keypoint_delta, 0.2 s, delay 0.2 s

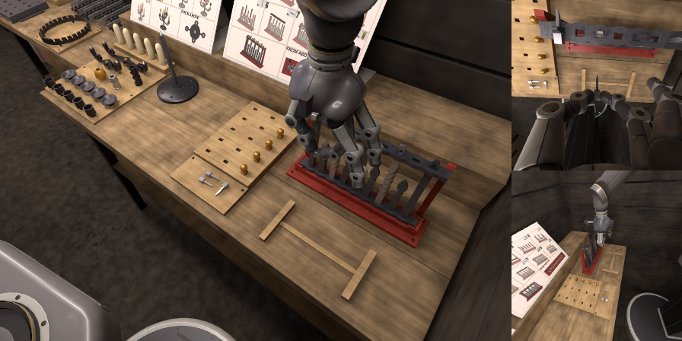R 89 433 388, 2 100 -2, 79 -2 -61, 7, tips 0 -16 175, 30 94 176, 0 15 177, -30 94 176. Base. Camera 668, -5 79 62, 100 6 0

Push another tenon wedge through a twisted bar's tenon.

R530501538506501495494501504t500505498i500500500m500491496r500500500 B500500500
